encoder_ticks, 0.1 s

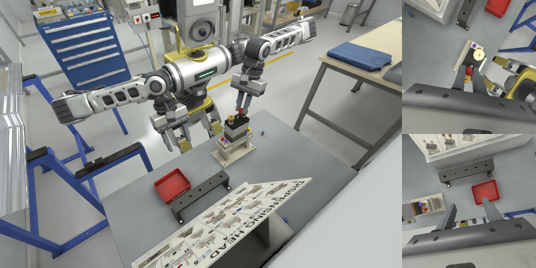R joints 143 78 -112 139 -77 92 62, 320 -267 223, 34 0 -94, -1 -100 -1, 60. L joints 120 25 -89 111 -63 78 11, 341 -6 251, 7 -25 -96, -97 -25 -1, 17. Torso joints 338. Base. Camera 722 -428 714, -58 36 -73, 57 82 -5
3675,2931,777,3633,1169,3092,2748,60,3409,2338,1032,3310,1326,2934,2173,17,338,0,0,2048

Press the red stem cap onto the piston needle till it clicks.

3675,2930,777,3633,1168,3093,2748,60,3410,2343,1035,3325,1330,2933,2183,0,338,0,0,2048
